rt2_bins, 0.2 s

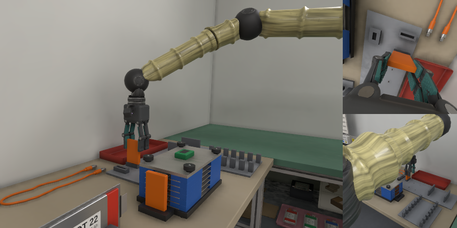R 939 -149 909, -1 0 -100, 96 -29 0, 55. Base. Camera 596 612 1130, 27 -96 -13, -96 -27 3

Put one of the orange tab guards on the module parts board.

0 128 129 128 128 128 128 73 128 128 128
